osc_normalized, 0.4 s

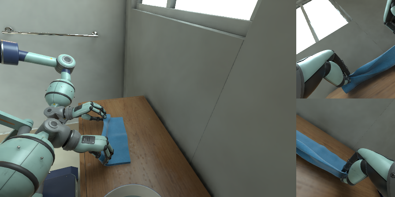R 506 -246 39, 26 -4 -96, 95 -16 26, 4, tips 15 34 125, 21 53 126, 4 54 125, -12 47 122. L 531 -29 49, 83 -13 -54, -54 9 -84, 3, tips 15 -35 125, 21 -53 125, 4 -54 126, -12 -48 122. Camera 473 -627 548, 37 76 -53, 92 -37 11

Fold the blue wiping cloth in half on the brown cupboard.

[-0.044, 0.006, 0.002, 0.000, 0.000, 0.000, -0.11, -0.001, -0.205, 0.006, 0.002, 0.208, 0.013, -0.001, 0.221, 0.010, -0.014, 0.231, 0.014, -0.036, 0.006, 0.006, 0.018, 0.084, 0.001, -0.12, -0.003, 0.206, 0.013, -0.004, -0.188, 0.013, 0.000, -0.217, 0.008, -0.007, -0.218, 0.014]
